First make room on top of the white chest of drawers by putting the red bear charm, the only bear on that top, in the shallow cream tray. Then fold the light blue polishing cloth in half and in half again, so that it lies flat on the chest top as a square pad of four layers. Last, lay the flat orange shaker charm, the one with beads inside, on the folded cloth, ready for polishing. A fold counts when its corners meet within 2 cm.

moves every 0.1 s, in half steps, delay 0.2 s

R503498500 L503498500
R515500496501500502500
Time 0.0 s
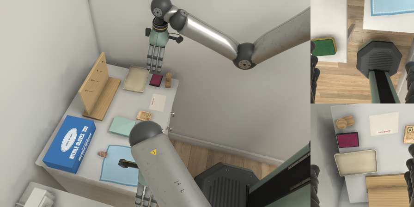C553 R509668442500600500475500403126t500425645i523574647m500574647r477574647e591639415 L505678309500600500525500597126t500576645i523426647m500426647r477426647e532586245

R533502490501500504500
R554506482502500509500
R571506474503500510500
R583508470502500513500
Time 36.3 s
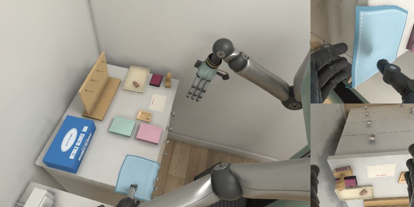C553 R554694425475597507475500403126t500425645i523574647m500574647r477574647e647673394 L489723310516570569516429568043t500531645i523471647m500470647r477471647e559655304

L506496511t500496500i500503500m500503500r500503500
L500494497t500495500i500505500m500505500r500505500
R502498499 L500494493t500495500m500505500r500505500
L500494493t500494500i500506500m500505500r500505500
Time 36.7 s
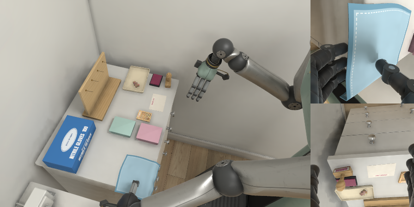C553 R554694425475597506475500403126t500425645i523574647m500574647r477574647e647673394 L490725314516571569516429569039t500529645i523472647m500472647r477472647e560656306

L501494494t500495500i500505500m500505500r500505500
L501494494t500493500i500506500m500507500r500507500
L500494493i500508500
L500494493t500495500i500505500m500506500r500506500
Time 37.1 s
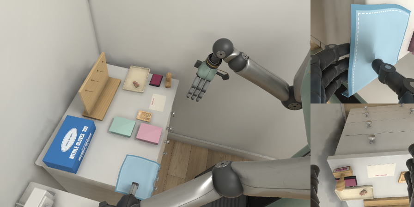C553 R554693425475597506475500403126t500425645i523574647m500574647r477574647e647673394 L490724313516571569516429569026t500523645i523478647m500478647r477478647e560655306

L500494493t500495500i500505500m500506500r500506500
L501494494t500495500i500505500m500506500r500506500
Lt500495500i500505500m500506500r500506500
Lt500495500i500505500m500506500r500506500
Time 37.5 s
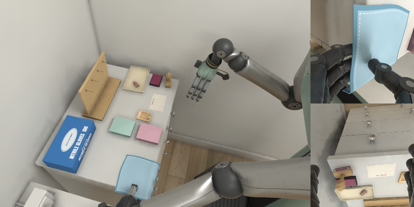C553 R554693425475597506475500403126t500425645i523574647m500574647r477574647e647673394 L489723311516571569516429569014t500517645i523485647m500485647r477485647e559655305

Lt500495500i500505500m500506500r500506500
Lt500495500i500505500m500506500r500506500
Lt500495500i500505500m500504499r500501499
Lt500494500i500505500m500501499
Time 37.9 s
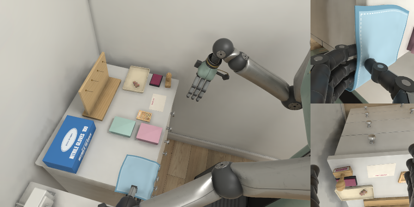C553 R554693425475597506475500403126t500425645i523574647m500574647r477574647e647673394 L489723311516571569516429569002t500512645i523490647m500492647r477491647e559655305

Lt500494499i500505500
Lt500493499i500501500
Lt500496498i500503499m500505498r500502500
hold
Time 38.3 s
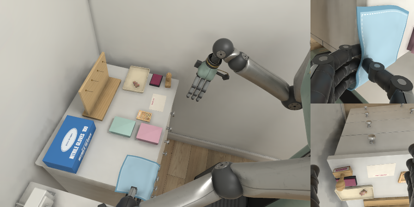C553 R554693425475597507475500403126t500425645i523574647m500574647r477574647e647673394 L489723311516571569516429569000t500508646i523494648m500491648r477492646e559655305

Lm500506498
Lt500496498
L502494506497502500500
L504478515493502500500
L507466522487500502500
L509464528479500506500
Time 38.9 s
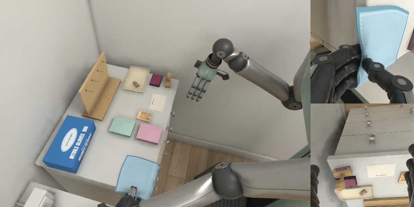C553 R554693425475597507475500403126t500425645i523574647m500574647r477574647e647673394 L489722311517572568517430570000t500508646i523493648m500491648r477493647e559655305

L509470528470500507500
L506474525466500508500
L506476525466500508500
L506480525466500508500
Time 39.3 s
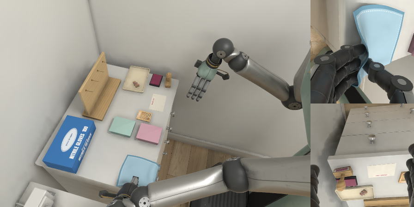C553 R554693426475597506475500403126t500425645i523574647m500574647r477574647e647673394 L490715316513584553519446582000t500508646i523496647m500491648r477494647e568659310

L506484525467500510500
L508486527467500510500
L507488530466500508500
L507492530466500508500
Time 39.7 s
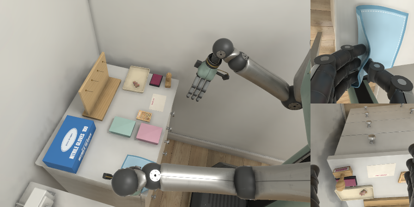C553 R554693425475597506475500403126t500425645i523574647m500574647r477574647e647673394 L491712322507596529522470593000t500508646i523496647m500491648r477494647e576664306

L508496531466502508500
L512498539466502508500
L512502543468500507500
L512508546469500508500
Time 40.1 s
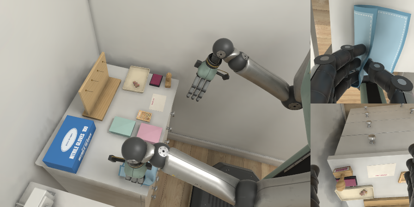C553 R554693425475597506475500403126t500425645i523574647m500574647r477574647e647673394 L493710328501600502524498597000t500508646i523496647m500491648r477494647e575666296

L511512542470500507500
L508516531479500506500
L506518525488500504500
L507520522494500502500
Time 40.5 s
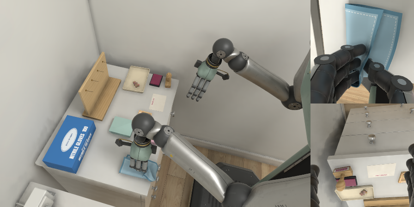C553 R554693425475597506475500403126t500425645i523574647m500574647r477574647e647673394 L494712336496598480523520595000t500508646i523496647m500491648r477494647e567663292

L506520518496500501500
L504510509
L501502502
hold
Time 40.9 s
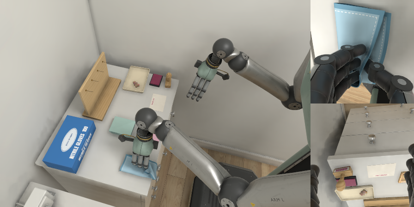C553 R554693425475597506475500403126t500425645i523574647m500574647r477574647e647673394 L495717341494596473522528593000t500508646i523496647m500491648r477494647e565661296

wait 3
Lt500499499i500498500m500503499r500499500
Lt500502499i500495500m500500499r500497500
Lt500504499i500493500m500499499r500496500
Lt500504499m500498499r500496500
hold
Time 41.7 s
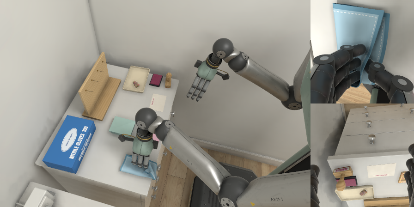C553 R554693426475597506475500403126t500425645i523574647m500574647r477574647e647673394 L495718341494596473522528593000t500509645i523495647m500491648r477493647e565661296

Lt500502500
hold
Lt500503500i500497500m500497500r500497500
L504496502504500499500t500504500i500496500m500496500r500496500
L505496506507500500500t500503500i500497500m500498500r500497500
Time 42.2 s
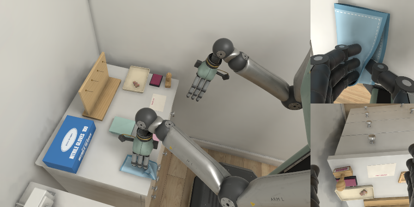C553 R554693425475597506475500403126t500425645i523574647m500574647r477574647e647673394 L495718341494596473522528593005t500512645i523490647m500489647r477490647e565661296

L503496508507500500500t500505500i500495500m500496500r500495500
L503496508506500498500t500502500i500498500m500498500r500498500
L504496509506500498500t500505500i500495500m500495500r500495500
L503498508504500499500t500507500i500493500m500492500r500493500
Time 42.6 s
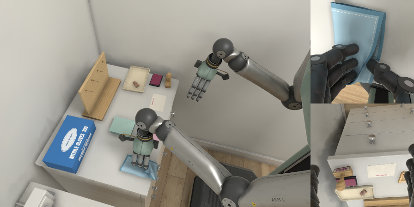C553 R554693425475597506475500403126t500425645i523574647m500574647r477574647e647673394 L496717343494597477523524594012t500516645i523486647m500486647r477486647e566662296

L502498503503500500500t500507500i500493500r500493500
hold
hold
hold
